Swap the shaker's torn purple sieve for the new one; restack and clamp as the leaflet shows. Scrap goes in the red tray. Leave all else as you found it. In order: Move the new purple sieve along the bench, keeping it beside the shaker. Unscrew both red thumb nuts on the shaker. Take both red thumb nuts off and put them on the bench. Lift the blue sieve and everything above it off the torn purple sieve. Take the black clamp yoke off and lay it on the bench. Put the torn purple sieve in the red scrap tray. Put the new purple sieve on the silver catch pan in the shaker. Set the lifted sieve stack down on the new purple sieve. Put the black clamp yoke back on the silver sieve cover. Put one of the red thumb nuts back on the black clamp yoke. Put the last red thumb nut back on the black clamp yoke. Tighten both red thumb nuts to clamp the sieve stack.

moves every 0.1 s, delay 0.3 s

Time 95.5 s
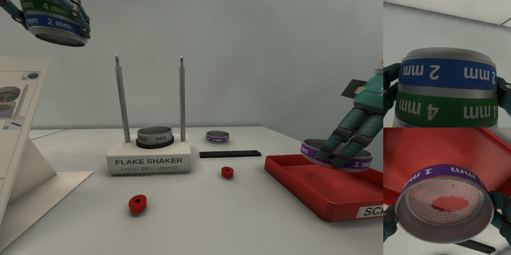C514 R576526311482596523421500439092t500442645i512550646m488551646e634440248 L423460334477550584404500474092t500556646i512446647m488447647e383424232 E484514

R500524498
R500520499
R500514500
R500510500
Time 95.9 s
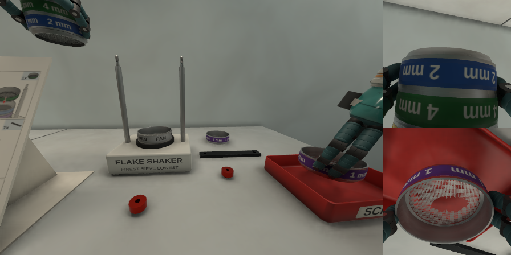C514 R576534310482596523421500438092t500442645i512550646m488551646e633441253 L423460334477550584404500474092t500556646i512446647m488447647e383424232 E484514

R500509500
R500505499
R501504499
hold
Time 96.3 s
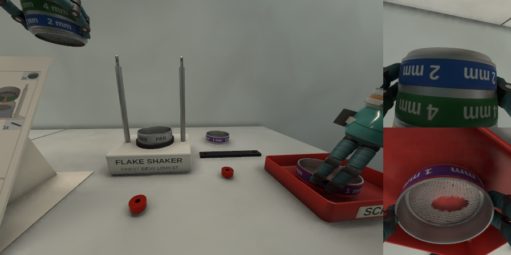C514 R576539310482596523421500438092t500442645i512550646m488551646e633442256 L423460334477550584404500474092t500556646i512446647m488447647e383424232 E484514

hold
Rt500519501i500487500m500487500 L501498500
R501503499t500506500i500496500m500495500
Rt500499500i500501500m500501500
